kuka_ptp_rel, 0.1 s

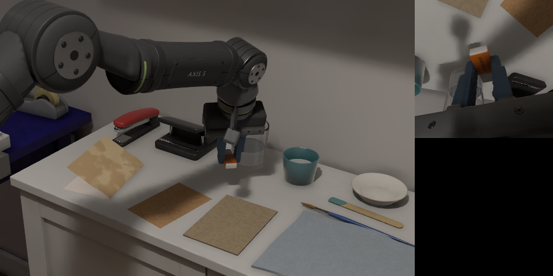R joints 10 68 35 14 67 -56, 816 -88 72, 21 19 -96, -67 74 0, 21. Camera -152 -638 666, 76 47 -45, 54 -84 3

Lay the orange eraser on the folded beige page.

PTP_REL {A1 -1.73, A2 -2.59, A3 4.52, A4 -0.88, A5 -2.66, A6 4.52}
GRIP(0.0)
